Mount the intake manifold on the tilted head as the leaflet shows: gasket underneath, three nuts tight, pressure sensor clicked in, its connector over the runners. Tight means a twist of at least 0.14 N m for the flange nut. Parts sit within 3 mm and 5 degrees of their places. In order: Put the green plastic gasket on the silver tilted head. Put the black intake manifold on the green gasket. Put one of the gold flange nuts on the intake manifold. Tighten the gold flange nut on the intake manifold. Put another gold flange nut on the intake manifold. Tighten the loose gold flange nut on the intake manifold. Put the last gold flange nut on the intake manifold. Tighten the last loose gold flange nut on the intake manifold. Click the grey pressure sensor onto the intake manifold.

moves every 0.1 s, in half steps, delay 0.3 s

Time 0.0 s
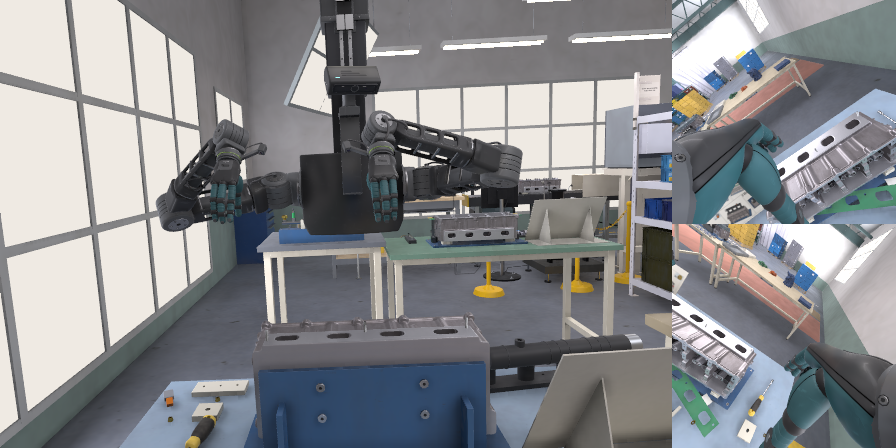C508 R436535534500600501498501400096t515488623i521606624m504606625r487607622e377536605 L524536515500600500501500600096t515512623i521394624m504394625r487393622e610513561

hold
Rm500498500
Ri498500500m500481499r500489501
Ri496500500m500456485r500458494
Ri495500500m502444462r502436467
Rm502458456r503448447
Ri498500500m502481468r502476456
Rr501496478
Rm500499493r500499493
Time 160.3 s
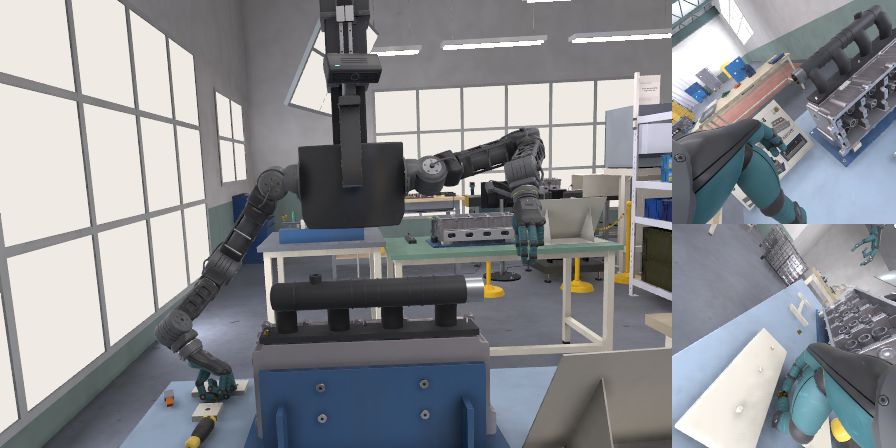C508 R418654532502597475600497495002t518533606i519555608m506544567r490540559e404586627 L611566526500600500518500598080t515501624i523405625m506405626r490460566e654498630

R550412503499518494500m500500502r500500502
R569418496498526492500t500501499i500497499
R576420492497530493500i500498499
R576420492497530493500m500500501
R575420491497528493500e528518508
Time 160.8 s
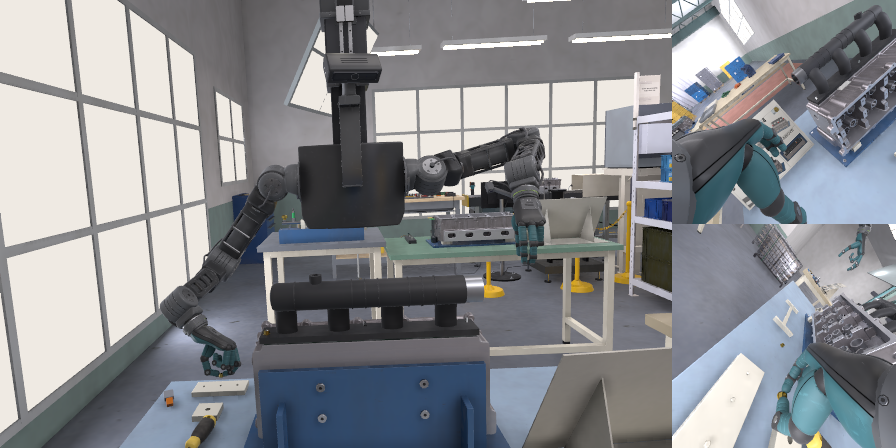C508 R424637534502597474599495488003t518532606i519555608m506544565r490542558e402584634 L611566526500600500518500598080t515501624i523405625m506405626r490460566e654498630

R575420491498528492500m500500501
R576420489498528492500
R577422487497528493500
R576426485497530493500e544526476
R579432480495530492500e555530466
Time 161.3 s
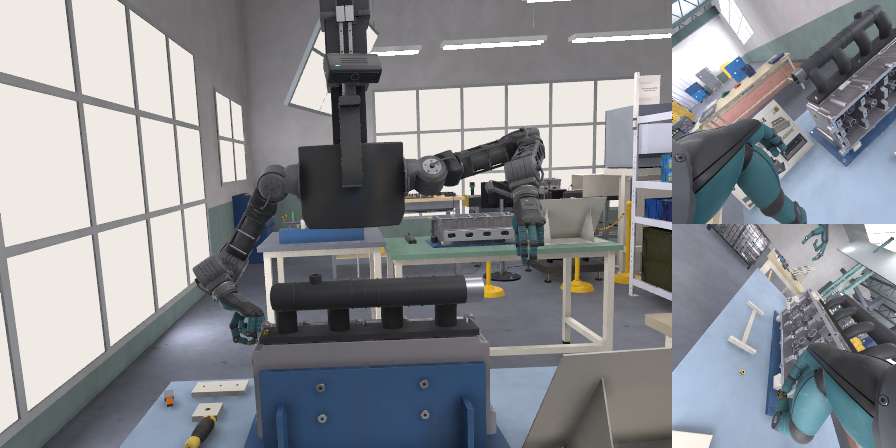C508 R443615532500596472592489462002t518532606i519555608m507544567r490541560e408587638 L612566526500600500518500598080t515501624i523405625m506405626r490460566e654498630

R583438474495530492500e561532456
R583446467494532494500e569530447
R585454459494532494500e580526442
R587462453494532494500e582520438
R588468447493534496500e558508428
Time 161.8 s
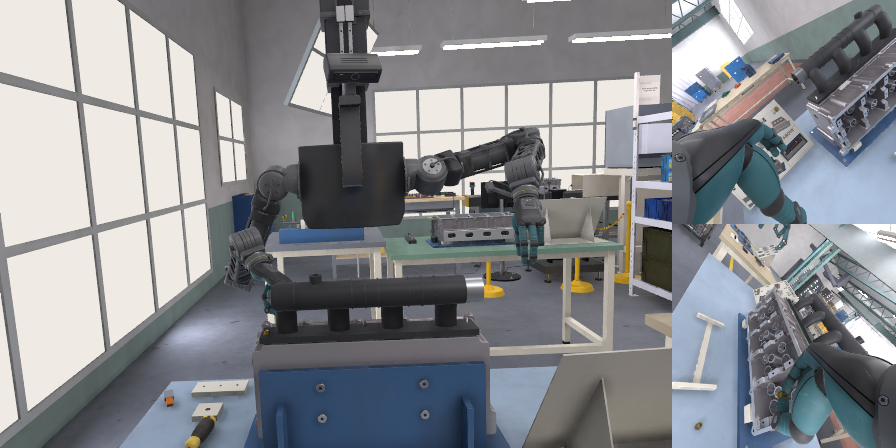C508 R464597527498595469578482440002t518532606i519555608m507544567r490541560e420594630 L612566526500600500518500598080t515501624i523405625m506405626r490460566e654498630

R589472443493536496500e530494415
R590474441492534495500e521484404
R590476441492534495500i501497498e526476400
R590476441492534495500t500502499m500500499e533468396
R581478440492532495500i501496498r500501499e533460400
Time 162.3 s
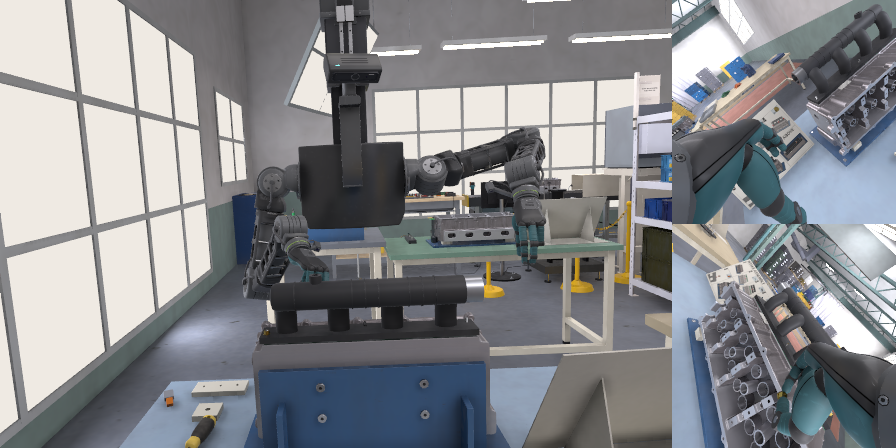C508 R486587514492594466555476420002t518532606i519555608m507544567r490541560e436598611 L612566526500600500518500598080t515501624i523405625m506405626r490460566e654498630

R564488441493526496500t500503498m500501498r500501498e525458412
R538500444497516498500m500501498e509460430
R514512445498508499500m500501497r500501498e491464447
R497520446r500501498e473466457
R492524445e470466462
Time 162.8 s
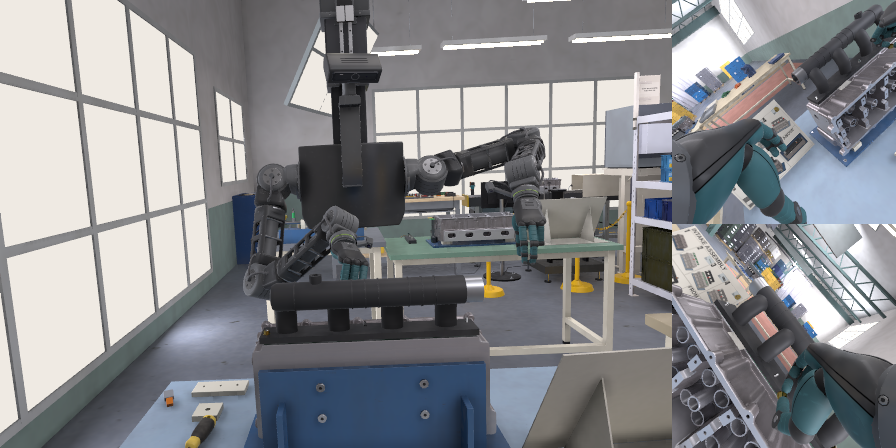C508 R508581498485592463529468410002t518533606i519554607m507544566r490542559e444589585 L612566526500600500518500598080t515501624i523405625m506405626r490460566e654498630

R492518457e480476475
R497508479e492490490
Rt500501498
Rt500500499i500498499m500500501r500499501
Rm500499502r500499502
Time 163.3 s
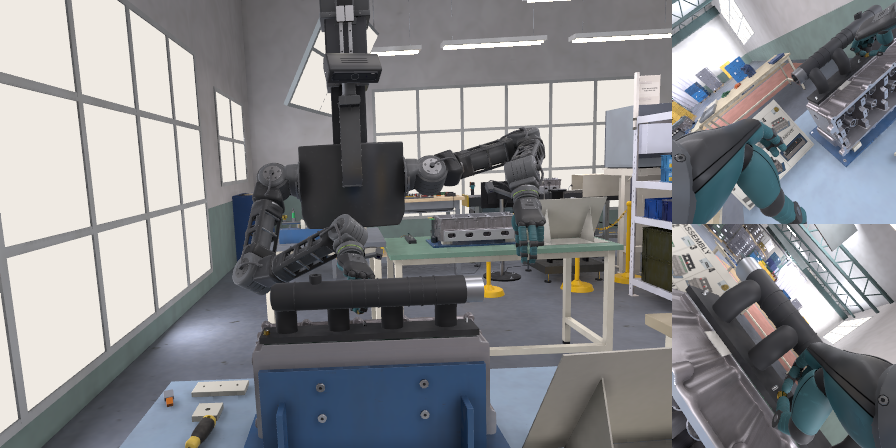C508 R508585484484591463526468409002t518533606i519555608m507545563r490543556e440580574 L611566526500600500518500598080t515501624i523405625m506405626r490460566e654498630

Rm500499503r500499503
Rm500499503r500499503
hold
hold
R506502490
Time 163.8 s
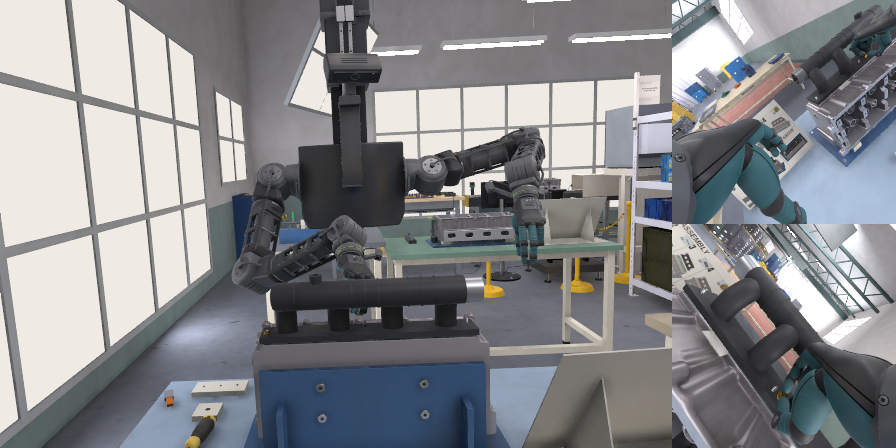C508 R508586484484592463526468409002t518532606i519554607m507544565r490542558e439580574 L612566526500600500518500598080t515501624i523405625m506405626r490460566e654498630

R515502481i501497498
R514504483t500502499i501496498r500500499
R509506489m500501499
R502510494
R499506494
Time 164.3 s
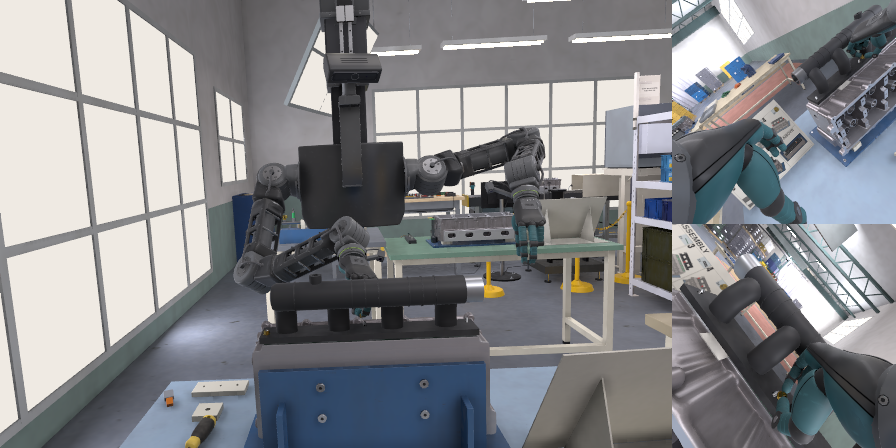C508 R510586481484592463526468409002t518532606i519554607m507544567r490541560e441580573 L612566526500600500518500598080t515501624i523405625m506405626r490460566e654498630

hold
hold
hold
R499502497
hold
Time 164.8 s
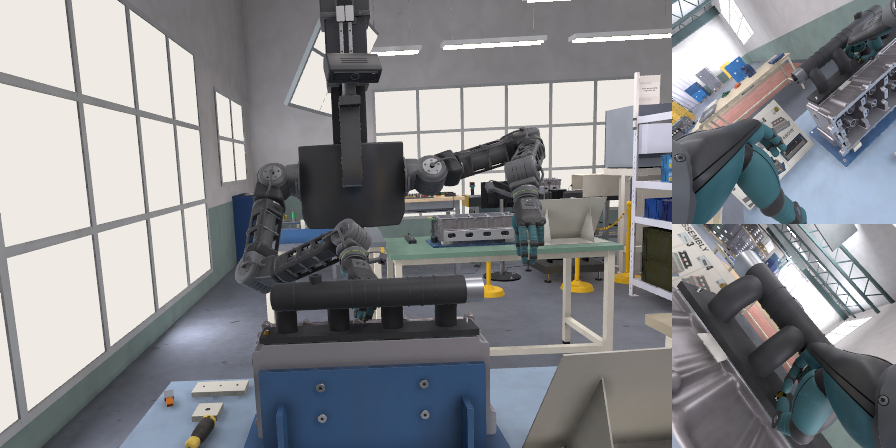C508 R511588480484592463526468409002t518532607i519554607m507545566r490541559e442579572 L612566526500600500518500598080t515501624i523405625m506405626r490460566e654498630

R499502497
hold
hold
hold
R499502497
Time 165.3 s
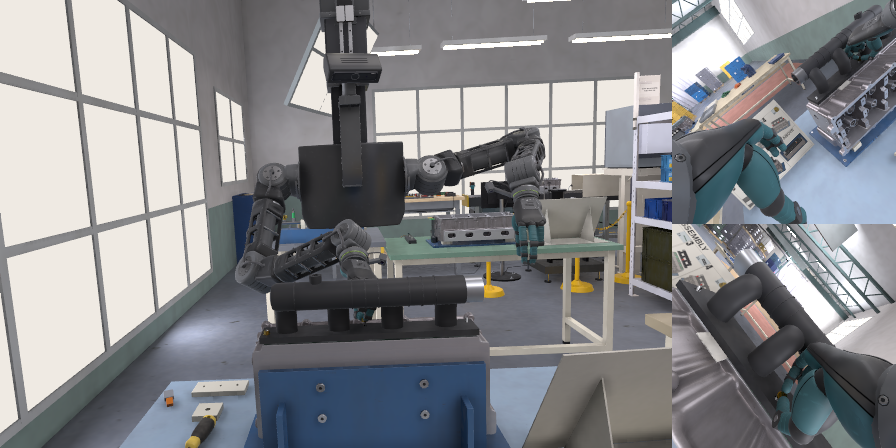C508 R510588479485592463526468409002t518533606i519554607m507545566r490541559e442579572 L612566526500600500518500598080t515501624i523405625m506405626r490460566e654498630

R498504496
R499502497
hold
Rt500502499i500497499
hold
hold
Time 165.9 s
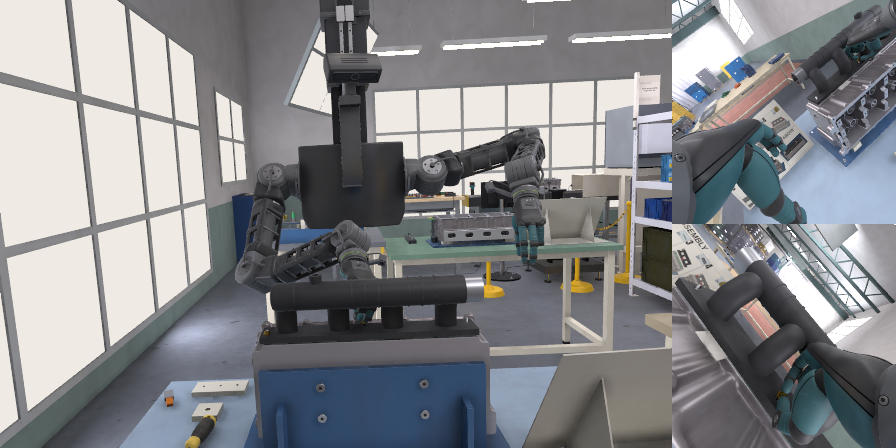C508 R510588479484592463526468409001t518533606i519554607m507545566r490541559e442579572 L612566526500600500518500598080t515501624i523405625m506405626r490460566e654498630

R498502496t500502498i500496498m500500499r500501499
R499504494t500503498i501495498m500500498r500501498
Ri501494497
Rt500504498m500500498r500501498
Rt500505497i501493496
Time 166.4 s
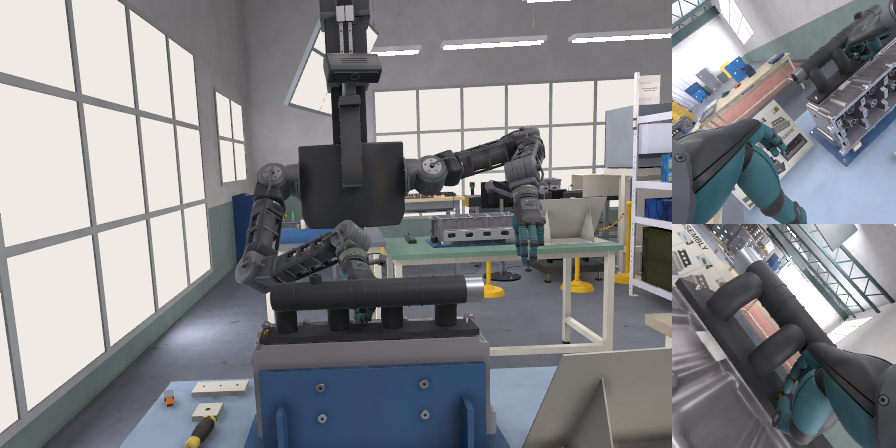C508 R510588479485592463526468409001t518533606i519554608m507545566r490542558e442579572 L612566526500600500518500598080t515501624i523405625m506405626r490460566e654498630

Rt501505497
hold
hold
hold
R499502497
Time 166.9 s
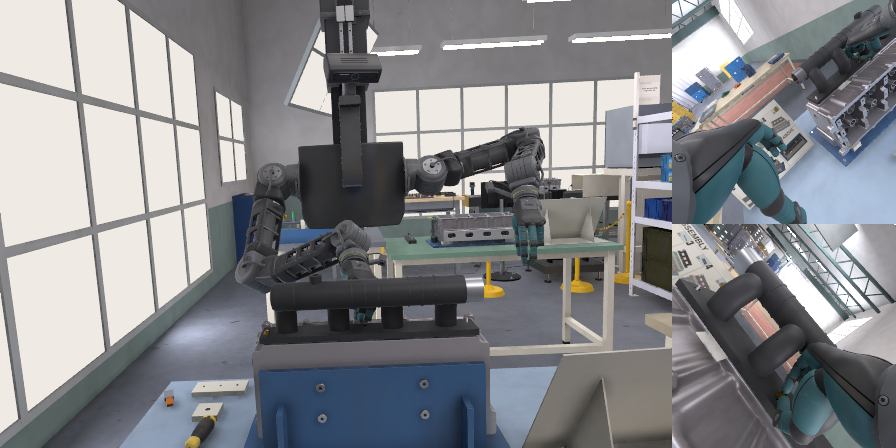C508 R510588479485592463526468409001t517534606i519554608m507545563r490543556e442579572 L612566526500600500518500598080t515501624i523405625m506405626r490460566e654498630

R498502499
R500502500
R500504500
R500506500
hold
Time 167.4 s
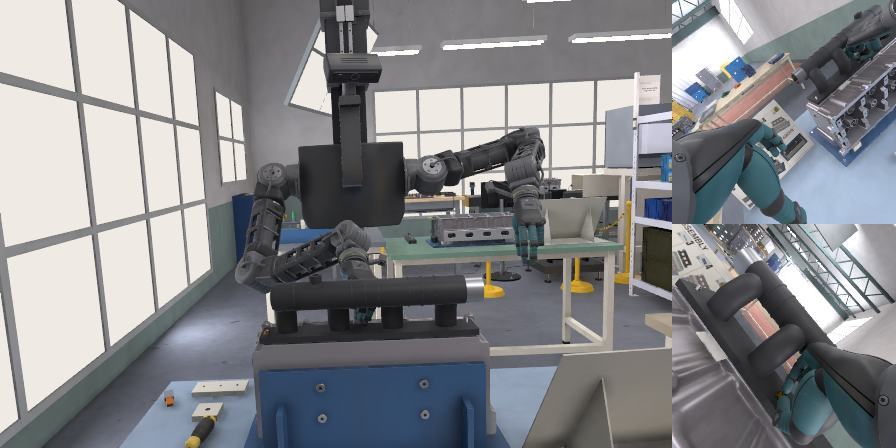C508 R510588479485592463526468409000t518534606i519554608m507545563r490543556e442579572 L612566526500600500518500598080t515501624i523405625m506405626r490460566e654498630

hold
hold
R500502500
R500500500
R499500502
R500500504t500502498i501495497m500501499
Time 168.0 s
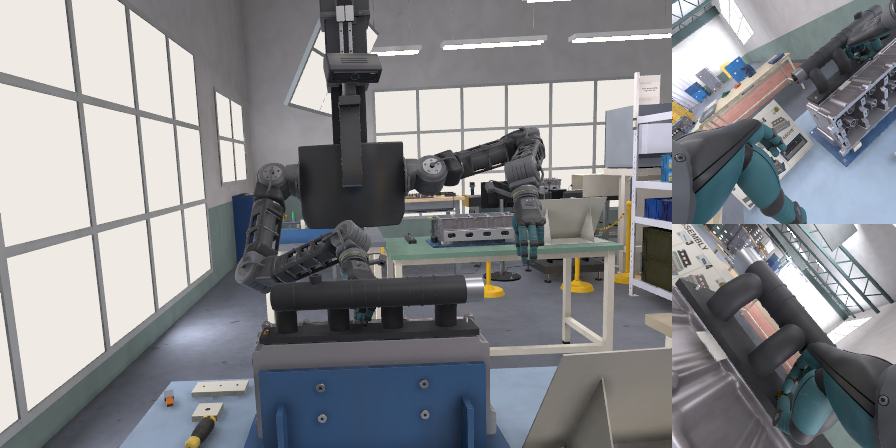C508 R510588479485592463526467409000t518534606i519554608m507545563r490543556e442579572 L612566526500600500518500598080t515501624i523405625m506405626r490460566e654498630

Rt500500499i501496499m500501500
Rt499500499i501496498m500500501r500499501
Rm500499502r500499502
Ri501495497
Rt500501499
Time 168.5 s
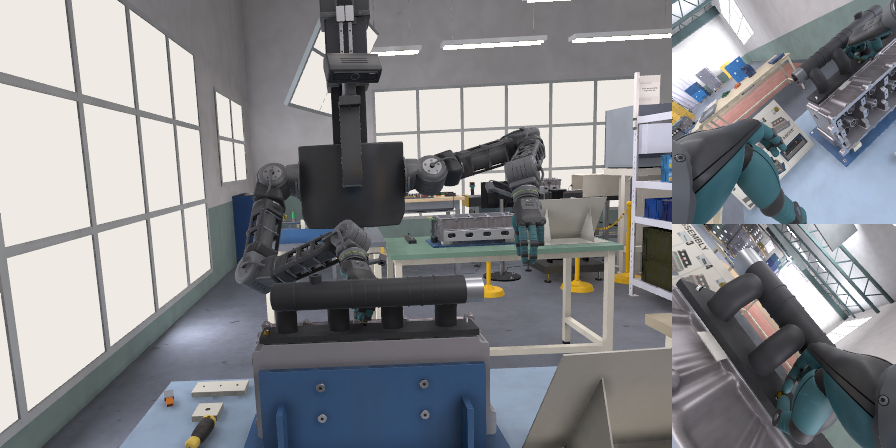C508 R510588479485592463526467409001t518534606i519555608m507545563r490543556e442579572 L612566526500600500518500598080t515501624i523405625m506405626r490460566e654498630

Rm500500501
Rt500502499
R499502497t500504499i501493497
R498502492t500504498
Rt501505498i501492496m500500499r500500499
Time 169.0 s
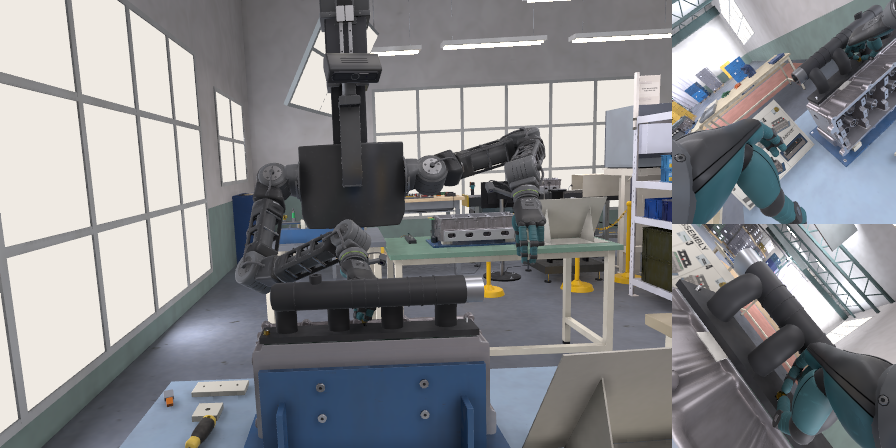C508 R510588479485592463526468409001t517534606i519554608m507544565r490542558e442579572 L612566526500600500518500598080t515501624i523405625m506405626r490460566e654498630

Rt501505497i501492495
hold
Rm500501498r500501499
hold
hold
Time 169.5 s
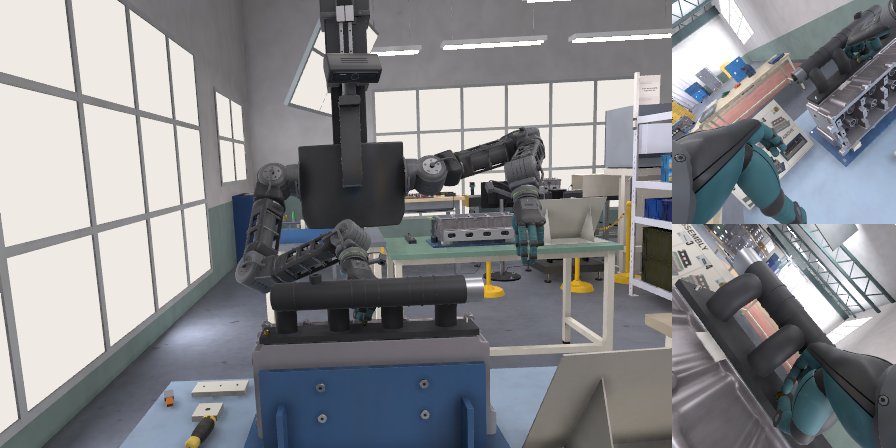C508 R510588479485592463526468409000t517534606i519554608m507544564r490542557e442579572 L612566526500600500518500598080t515501624i523405625m506405626r490460566e654498630

R499502497
R498502499
hold
R500504500t501504498i501494497
Rt500501499i500498499
Rt500499500i500501500
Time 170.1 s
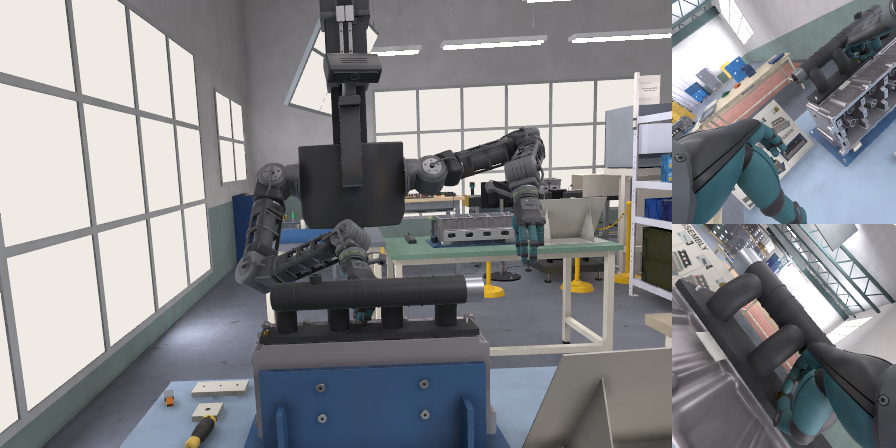C508 R510588479485592463526468409001t517534606i519554608m507545563r490543556e442579572 L612566526500600500518500598080t515501624i523405625m506405626r490460566e654498630

Rt500496502i500503500
Rt500495501i499504500
hold
Rt500500499i499505500m500499503r500499502
Rt501503499m500499506r500499505
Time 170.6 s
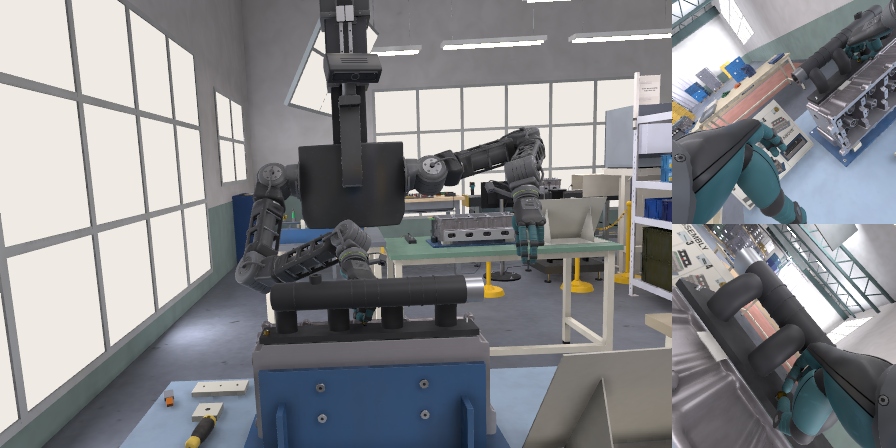C508 R510588479484592463526468409004t517532607i519556608m507545563r490543556e442579572 L612566526500600500518500598080t515501624i523405625m506405626r490460566e654498630

Rr500499505
Rm500500506r500499505
Rm500499505r500498504
hold
hold
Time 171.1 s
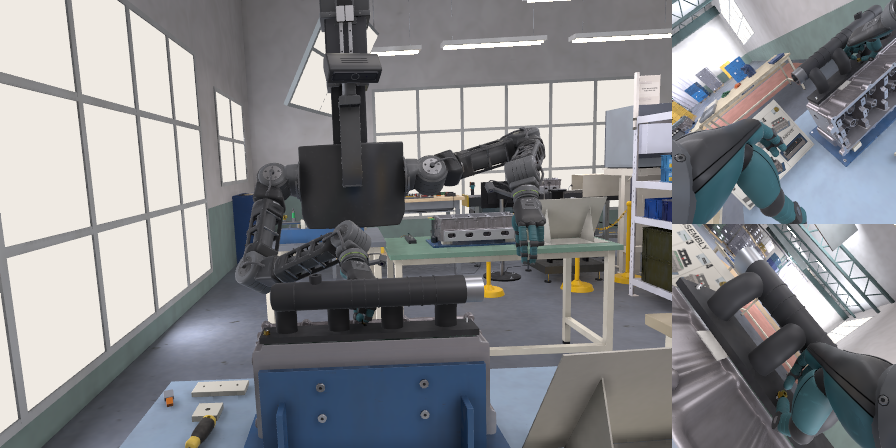C508 R510588479484592463526468409006t518532606i518562608m507544568r490542561e442579572 L612566526500600500518500598080t515501624i523405625m506405626r490460566e654498630

hold
R495500497505498522500i500499499m499500502r500500502
R490500494506496539500
R493494488493496526500
R499494487479498499500
R505496496489492472500
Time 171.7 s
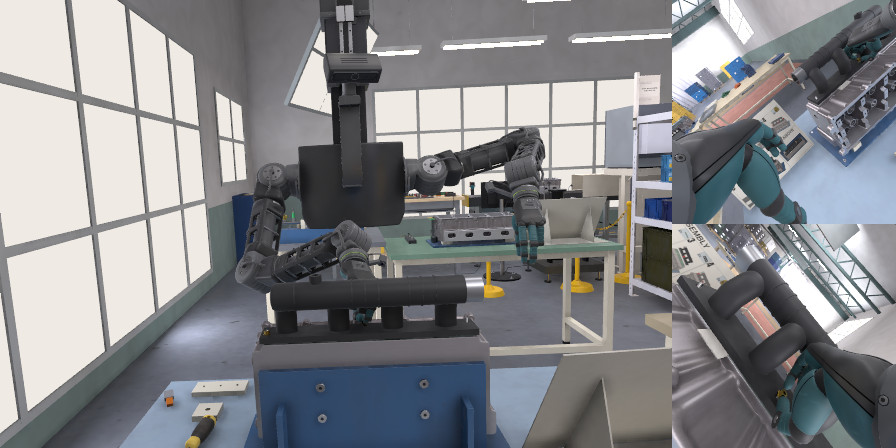C508 R510589479480591464528470409005t518532606i518562608m507543573r490540565e443578571 L611566526500600500518500598080t515501624i523405625m506405626r490460566e654498630

R514498504507484455500e468512520
R523498505518478445500t501501500
R526498507523480448500i500501501
R520504517542490472500t507502499
R508510524553498506500t508503499e510456452
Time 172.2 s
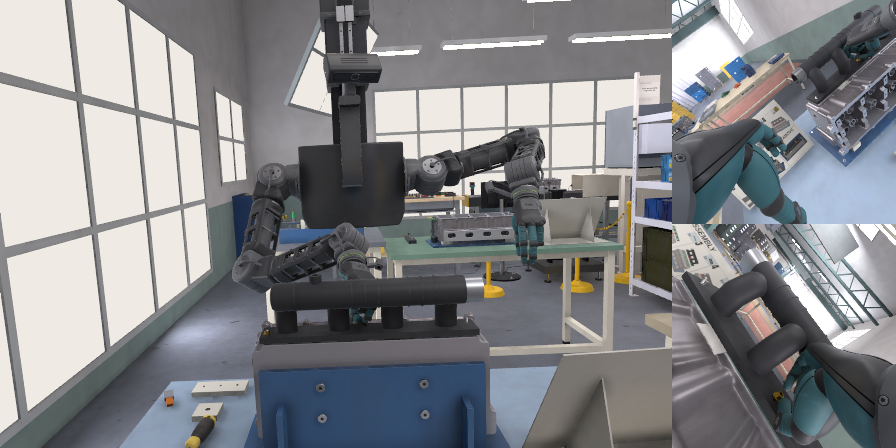C508 R510588477487590459533465412005t514532607i518560607m506543574r490540566e439579572 L611566526500600500518500598080t515501624i523405625m506405626r490460566e654498630

R491504513532504535500t503501499e503440440
R477500499501506550500t499500500e506452454
R475500494484506559500e513466468
R470502491476508556500i500497498
R486496481459508526500i500496498e498508506
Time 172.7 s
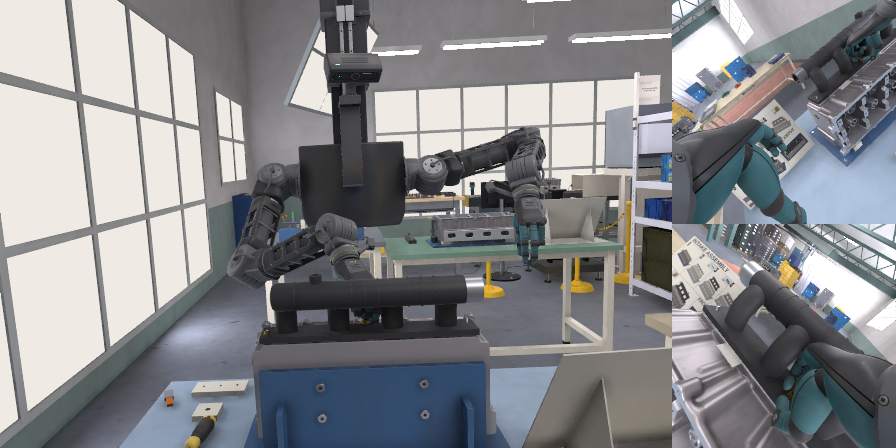C508 R513590482499599488535489407004t519534606i518561608m506543574r490540566e438572566 L612566526500600500518500598080t515501624i523405625m506405626r490460566e654498630

R502492475446502492500i500496498e479532529
R511492486468494465500i500498499e466532535
R516496501498484451500i500499500
R523498505514478445500i500501501
R526498507522480447500t504501499
